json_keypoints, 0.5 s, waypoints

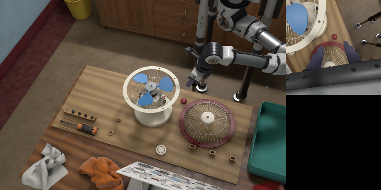R 557 -86 210, -5 -34 -94, -99 17 0, 52. Base. Camera 1351 94 1297, -49 -27 -83, -37 93 -8
{"arm": {"points": [563.5, -45.4, 322.7, 592.7, -92.0, 210.2, 521.8, -80.1, 209.8]}, "base": [0.0, 0.0, 0.000]}

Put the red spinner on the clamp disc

{"arm": {"points": [555.1, -39.9, 187.4, 589.6, -90.0, 78.4, 520.6, -90.3, 78.5]}, "base": [0.0, -0.2, 0.000]}
